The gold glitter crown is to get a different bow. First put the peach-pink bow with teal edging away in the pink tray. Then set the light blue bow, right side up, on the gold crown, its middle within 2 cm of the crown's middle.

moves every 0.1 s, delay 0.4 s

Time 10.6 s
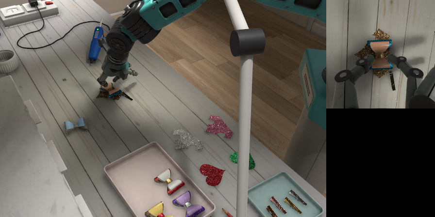C541 R459655457472591531575500567027t500478622i519586609m500521623r481586609

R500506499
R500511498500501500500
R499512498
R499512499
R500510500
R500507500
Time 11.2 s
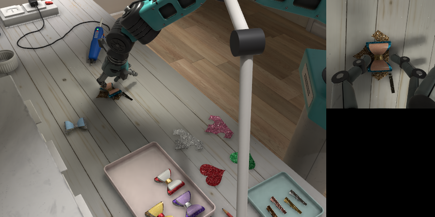C541 R459657457472591531575500567031t500477622i519586609m500522623r481586609

hold
hold
R500500500500501500500t500501500m500499500
R500499500t500504500m500495500
R500500500500501500500t500505500m500494500
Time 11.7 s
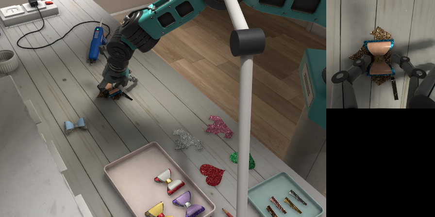C541 R459662456472591531575500566030t500477622i519586609m500522623r481586609

R500501500500501500500t500505500m500494500
R500501500500501500500t500505500m500494500
R500501500500501500500t500505500m500499500
Rt500505500
R500501500500501500500t500505500
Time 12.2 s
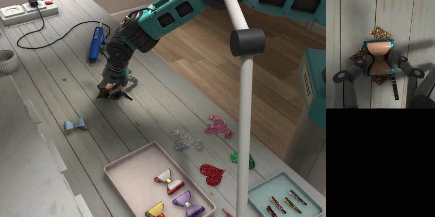C541 R459662457473591532576500565023t500480622i519586609m500518624r481586609

Rt500505500
Rt500505500
Rt500506500
Rt500506500
Rt500506499
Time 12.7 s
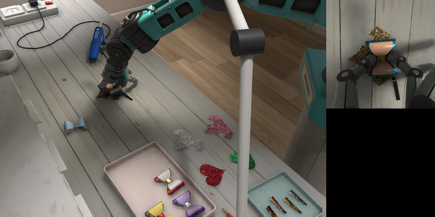C541 R459662456473591532577501564016t500486622i519586609m500517624r481586609

Rt500503499m500494498
Rt500505497i500497502m500487496r500497502
Rt500508496i500495504m500481493r500495504
Rt500509495i500495504r500495504
Rt500510495i500495504r500495504
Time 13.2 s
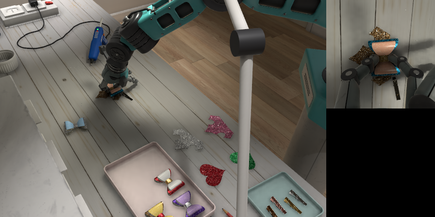C541 R459661456473591532577501564013t500491622i519586609m500518624r481586609

Ri500495504r500495504
R501500500i500494504r500494504
R502494497i500494504r500494504
R503486492t500508497i500494504m500487495r500494504
R505480481501496500500t500505498i500494503m500492497r500494503
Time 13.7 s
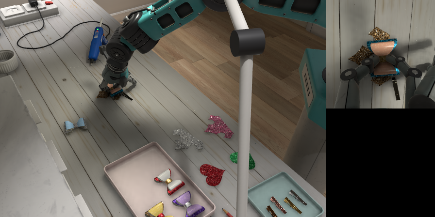C541 R459662457473591532577501564009t500491621i519580614m500514623r481579614

R510479471501492499500t500504499i500495503m500494498r500495503
R513482460501487499500r500498501
R515485455501484499500i500500501
R516489453501482499500i500501499r500501499
R516492456501482499500
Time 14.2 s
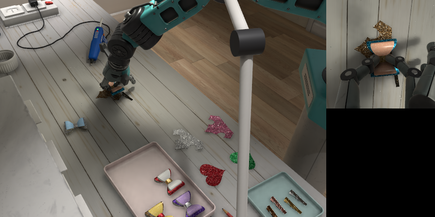C541 R463654447471591531572499569008t500491621i519571619m500514623r481570619

R515494457501482499500
R514495457501481499500
R514496459501481499500
R514498460501482499500
R514498460501482499500
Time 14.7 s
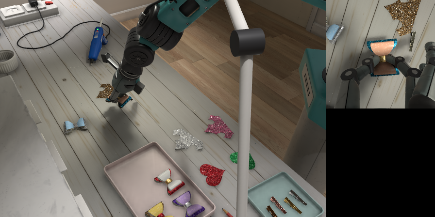C541 R470649425464591523549497587008t500491622i519571619m500514623r481571619

R514499459501481498500
R514499459501481499500
R514501459501482499500
R514501458501482499500
R515502456501482499500
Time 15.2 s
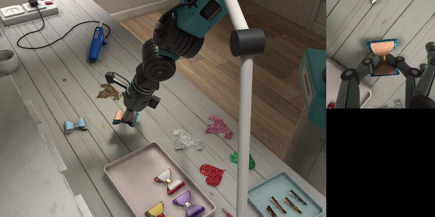C541 R478648403460591512516494599008t500491622i519571618m500514623r481571619

R516503455500482499500
R515505456500483499500
R513506462501486499500
R511508468501489499500
R508509476500493500500
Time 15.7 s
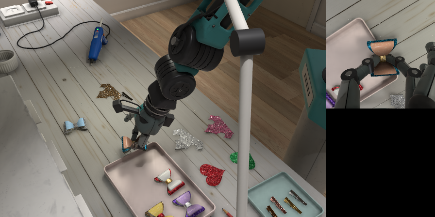C541 R487649378460591499480492598008t500491622i519571618m500514623r481571619

R505510483
R503507491
R501503497
hold
hold
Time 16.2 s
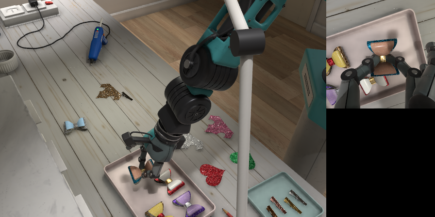C541 R492653365461592494466492594008t500491622i519571618m500514623r481571619

R500505500
R500510499
R500513499
R500513500
R500511500
R500508500
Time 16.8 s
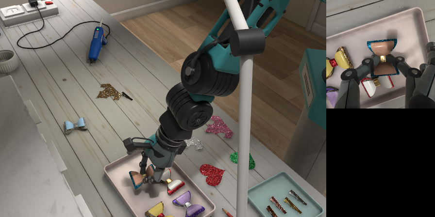C541 R492655364461592494466492594008t500491622i519571618m500514623r481571619

R500504500
hold
hold
Rt500502499m500497499
R500500500501499500500t500501500m500499500
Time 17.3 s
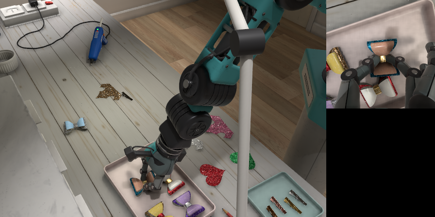C541 R492660364461592494466492594008t500491622i519571618m500514623r481571619

Rt500499500m500501500
R500500500500500500500
R500499500t500498500m500501500
R500496500t500498500m500501500
R499488501t500494500i500501500m500505500r500501499
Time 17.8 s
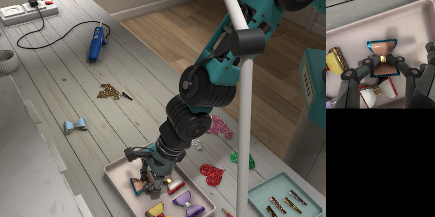C541 R492660364461592494465491593009t500491622i519571618m500515623r481571619

R497480503t500488500i500507496m500508500r500508495
R490473511t500488500i500511493m500508500r500511493
R481472519499501500500i500511492m500505500r500511493
R471478529498501500500i500509494m500502500r500508494
R465486535498500500500m500499500r500505496
